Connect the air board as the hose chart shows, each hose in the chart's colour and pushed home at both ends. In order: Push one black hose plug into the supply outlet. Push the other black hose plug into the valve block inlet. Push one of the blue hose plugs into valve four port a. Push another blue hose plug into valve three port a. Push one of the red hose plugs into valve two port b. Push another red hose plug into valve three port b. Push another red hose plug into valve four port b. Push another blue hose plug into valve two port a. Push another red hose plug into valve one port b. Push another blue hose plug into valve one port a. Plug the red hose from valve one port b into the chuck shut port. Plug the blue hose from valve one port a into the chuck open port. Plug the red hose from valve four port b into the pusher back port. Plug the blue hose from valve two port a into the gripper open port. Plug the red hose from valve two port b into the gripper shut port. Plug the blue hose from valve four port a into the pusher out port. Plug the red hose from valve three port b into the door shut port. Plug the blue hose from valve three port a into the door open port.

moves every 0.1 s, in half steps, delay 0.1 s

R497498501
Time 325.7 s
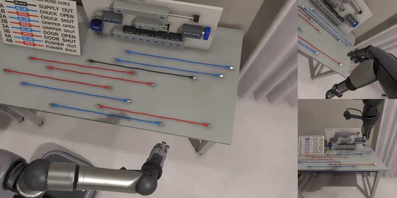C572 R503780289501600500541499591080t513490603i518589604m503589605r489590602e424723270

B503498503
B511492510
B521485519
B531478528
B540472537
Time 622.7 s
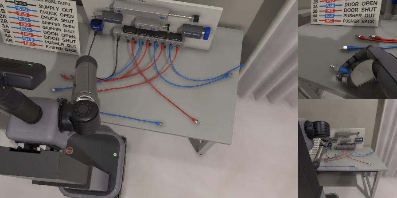C572 R379872365423562514520503598003t513527603i513550604m505536557r491534552e432799384

Rt500506499m500500497r500500498
Ri501495499r500500498
Rt500506499m500500497r500501498
Rt500507498i501494498r500501498
hold
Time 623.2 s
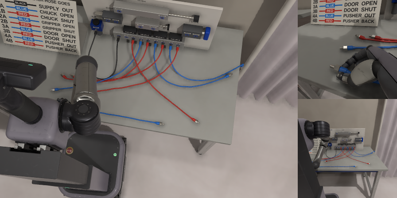C572 R379872364422561514520503598002t513528604i514550604m506536554r491535549e432799384

Ri501493498m500501499r500501498
R500500500
R504482505
R513460513500504500500
R533442534503514502500t500506499i500495499m500501500
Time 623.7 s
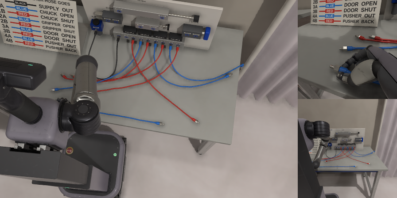C572 R380870365423562515521503598003t513528603i514550604m506537553r491536547e433797385

R553434552505524503500t500502500i500497500
R566432565506532506500i500498500m500500502r500500501
R571432568506536506500m500499503r500499502
R578442568507538504500t500503499i500497498
R586454567505540503500t501504499i501496498
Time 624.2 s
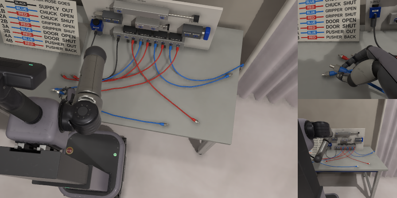C572 R394855379426558534542500591003t513527604i513550605m506537555r491535549e446785390

R590464568503542502500t500503499i500497499
R593468567502542501500t500502500i500498500r500500501
R591470566502544501500m500500501
R591472566502544501500t500503499i500497499
R591472566502544501500t500504499i500496499
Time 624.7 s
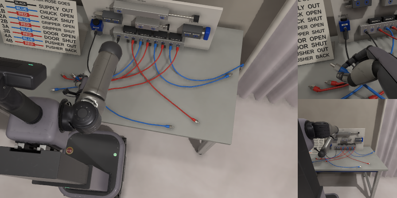C572 R415848394440557557569500573003t513528604i513551605m506537556r491535550e463776389

R591474566500544500500
R588482564498544499500
R584490562497544498500
R581500560492544498500
R579506559490544497500
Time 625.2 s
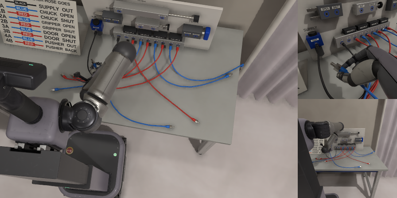C572 R435845409462558572589501546003t513528604i513550605m506537556r491535550e476767384

R576508557489544496500
R571508556489542496500
R568506557487542495500t500505499i501495499
R568508557486542496500t500504499i501496499
R563512558486544496500
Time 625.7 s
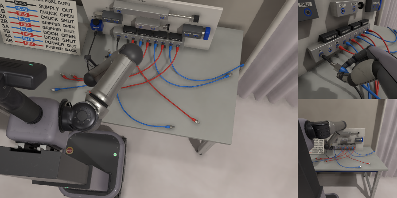C572 R452847422488566574599500515003t513528604i513550605m506537556r491535550e481765381

R555518561485542498500t501505499i501495499
R542526562482542499500t501506498i501494498m500500499r500500499
R535530563481538500500t501507498i501493498m500500498
R526530558486528501500t501508498i501492497r500501498
R520524549t501509497i501491497m500500498
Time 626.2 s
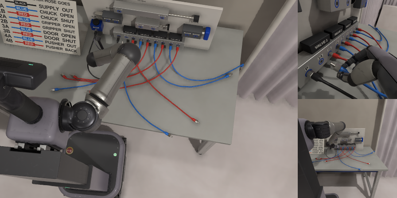C572 R463854435510575566599500486002t513528604i514550605m506537555r491535549e477768383

R510512529497506501500m500501498r500501498
R503504514i501492497
Rt501506498i501495498
Rt500503499i500497499m500500501r500500501
Rm500499502r500499502
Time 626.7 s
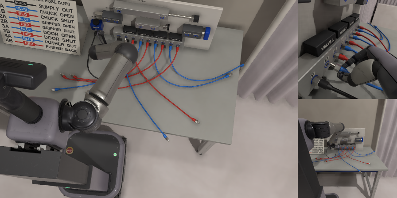C572 R465856439511576564599500483003t513528604i514550605m506538553r491536547e475770384

Rt501503499m500499503r500499503
hold
hold
R497496498
hold
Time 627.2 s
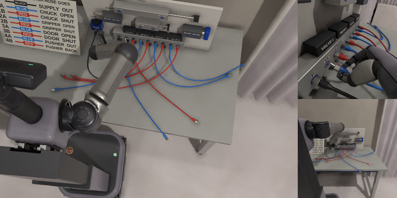C572 R465855439511576564599500483003t513528604i513551605m506537556r491535550e475770384

hold
hold
R499506502
R501514505
R502514508t501504499
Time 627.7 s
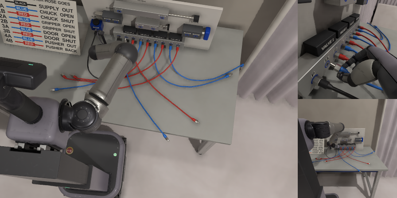C572 R465856440511576564599500483003t513528604i513551605m506537556r491535550e475770384

R500506507
R500498507
R499496506
hold
R496496502
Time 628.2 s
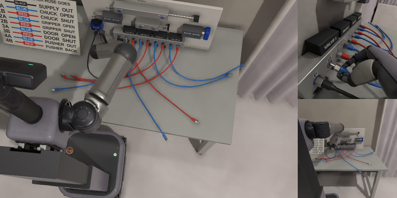C572 R466857441511576564599500483003t513528604i513551605m506537556r491535550e474771384

hold
R497494501
R498494499
R497492498
R497492501
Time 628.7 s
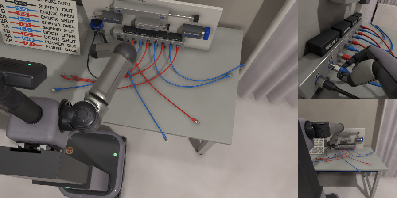C572 R465857442511576564599500483003t513528604i513551605m506537556r491535550e474771384

R498490503
hold
R499494506
R499496506i501495498
R499496506t501505499i501493498m500500499r500500499
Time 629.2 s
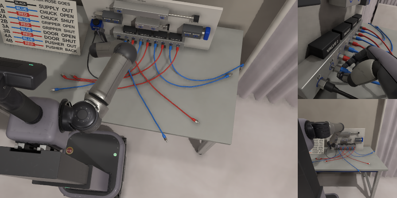C572 R465855443511576564599500483003t513528604i513551605m506537556r491535550e474770384

Rt501504499i501495499
Rt501505499i501494499
Rt501506499i501492498r500500499
Rt501507498i501491497m500501499r500501499
Rt501508498i501491497m500501498r500501498
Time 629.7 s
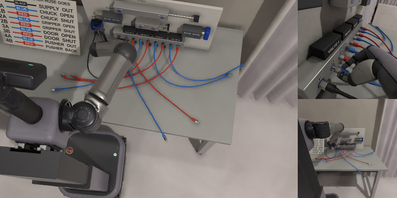C572 R466855443511576564599500483000t513531604i513548605m506537555r491535549e474770384

Rt501503499i501497499
Rr500499500
Rm500500501r500499501
Rt501502500i500498500
Rt500501500i500499500m500500501r500501500
R499500497499500497500t500499500i500501500m500500499r500501499
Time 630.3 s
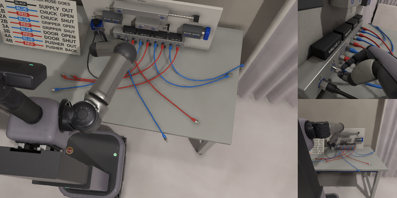C572 R465855443511576564599500483000t513531604i514548605m506538554r491535548e474770384

R498504496503500488500t500498500i500502500m500500499
R498508496504500481500t500496500i499503500
R496510495503500483500t500496500i499504500
R496508495
R499506495
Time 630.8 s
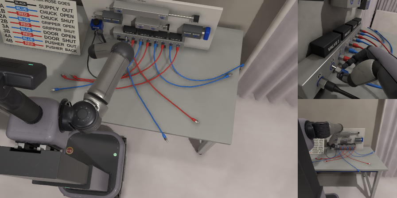C572 R465857443517574565598492483005t513527604i513552605m506538553r491536547e471773386

Rt500499500i500501500m500500502r500499502
Rt500498500i500502500r500499504
R498498499m500499506r500498505
Rt500498501m499500504r500499505
Rm499501503r500499504
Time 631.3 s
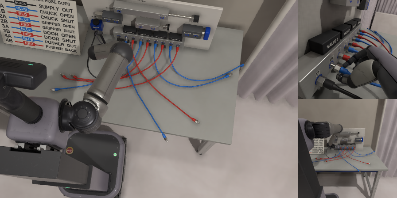C572 R466857442518573565598491483009t512524604i513555605m506537557r491534552e471773386

R497498501m500500502
Rt500505500i500496500m500499504r500500502
R496500500t500506500
Ri500496500
Rt500505500i500496500
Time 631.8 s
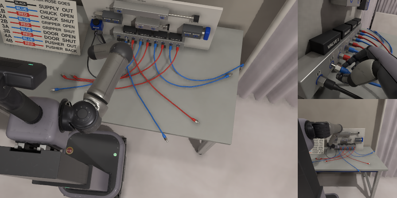C572 R465857442518574565598491483004t512528605i513552605m505536562r491534555e470773386

Rt500501500i500499500
Rt501505498i501495498m500500499r500500499
Rt501509497i502491497m500500497r500500497
Rt501509497
Rt501509497i501491497m500500497
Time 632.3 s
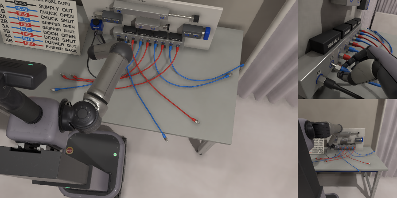C572 R465858442518574565598491483002t513529604i514551605m505536561r491534554e470773386

Rm500500497r500500498
Rt501511496i501488496r500500498
R497494501493500500500t502517493i503483493m500500497r500500498
R497490501487500502500t502518493i503481493r500500498
R496486502482500503500t502518493m500500497r500501498
R496486502482500503500i503481492r500501498
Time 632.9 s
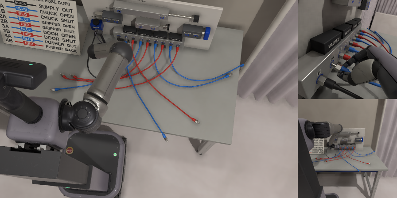C572 R465857442517577562598491483001t512530604i513551605m505537556r491534550e471772386

R497490505m500500498r500501498
R499494506
R498498508
R497498510m500501499r500501499
hold
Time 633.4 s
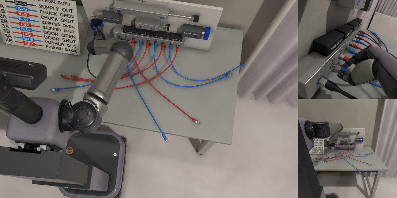C572 R465856443517581556598491484001t512530604i513550605m505537554r491535548e471771386

hold
hold
hold
R494498506t504521491i504478490
R493498508t504526488i505474487
R494498510t505526487i506473486
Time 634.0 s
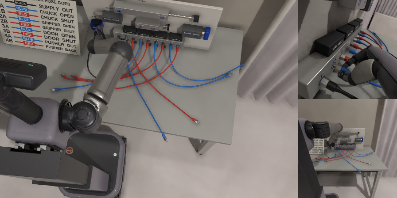C572 R465856444517581556598491484001t512531604i513551605m505538553r491536547e470771386

Ri505473486
R496498511503498511500
R497498512503498518500
R496498514502498508500
R495500513499498490500
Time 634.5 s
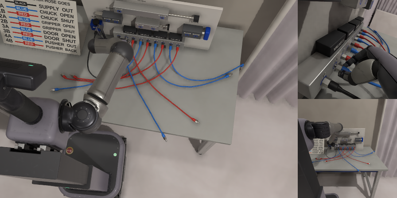C572 R465856444512582557599497484000t512532603i513551605m505538553r491536547e472770385

R491500515498498473500
R492500516497500470500
R494498518500500488500
R497498517504498509500
R496498514504498516500t505523489
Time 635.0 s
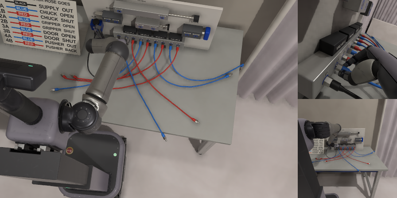C572 R465856445522581555597485483000t512532603i513552605m505538553r491536547e467772387

R496498511
hold
hold
R497498505
R499498497t503518492i504478490
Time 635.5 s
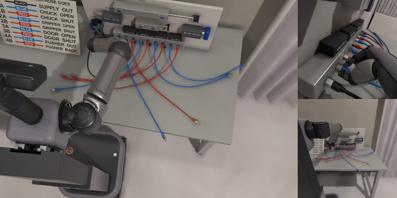C572 R465856445517581556598491484000t512532603i513552605m505538553r491536547e469771387

R500498496t501506498i501492498
R499498495t499500500i500501500
R497490493503500499500t499498500i499502500
R496484491503500502500t500497500i500503500
R498478487503500502500t500497500i500503500
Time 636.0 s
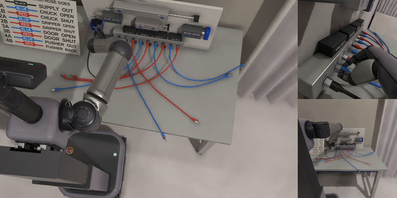C572 R465855444516581557598492484004t512529604i513555606m505538553r491536547e470770386

R498478487505500503500t500496500
R498480487505502503500t500496500i500500499m500499504r500499504
R498484487t500496500m500500505r500498505e517494491
R497488489503500502500i500499500m500500505r500498506
Rm500500503r500499504
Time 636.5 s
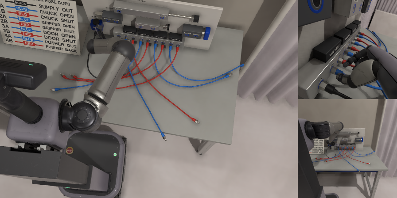C572 R465851442515579559598494483010t512524604i513556605m506537557r491534552e474767385

Rr500500503
Rt501499501m500500502
hold
R498498496500502500500m500500502r500500501
R497486482500508500500m500500502
R498474464499516502500
